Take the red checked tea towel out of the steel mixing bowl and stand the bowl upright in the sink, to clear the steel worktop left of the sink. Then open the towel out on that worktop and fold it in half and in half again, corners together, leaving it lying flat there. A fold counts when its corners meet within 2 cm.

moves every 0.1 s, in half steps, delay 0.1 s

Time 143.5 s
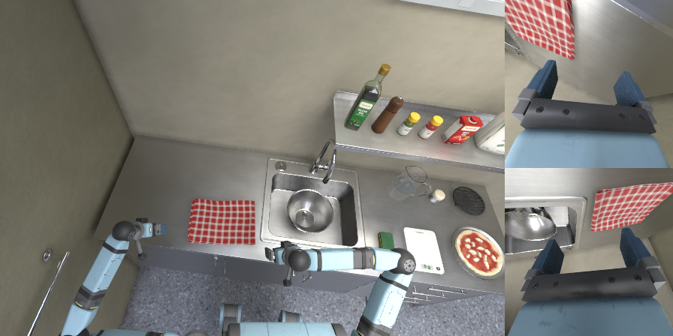C558 R549783326477587543404486477094e659753309 L418791346534587536406535504094e369793245

Le500504502
hold
hold
hold
L500500500
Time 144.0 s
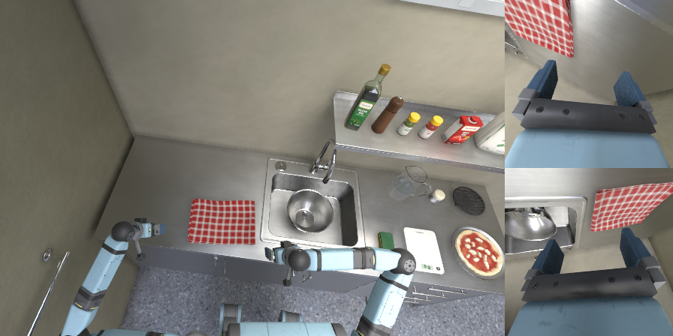C558 R549783326477587543404486477094e659753309 L418791346533587536406534504094e369793245

hold
hold
hold
hold
hold
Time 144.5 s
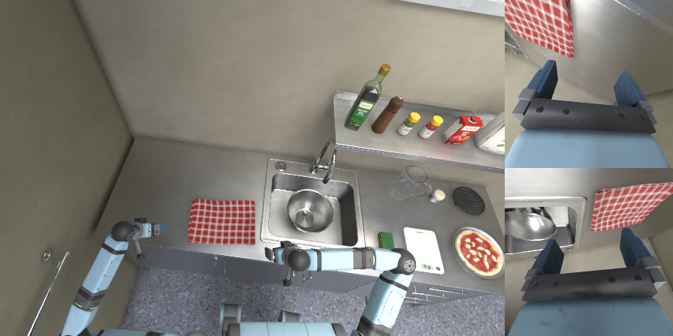C558 R549783326477587543404486477094e659753309 L418791346533587536406534504094e369793245

hold
hold
hold
hold
hold
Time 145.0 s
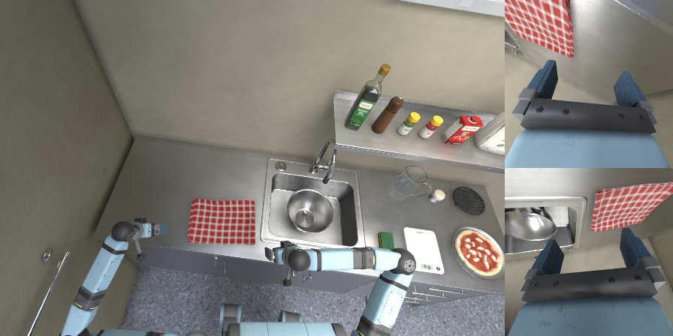C558 R549783326477587543404486477094e659753309 L418791346533587536406534504094e369793245

done
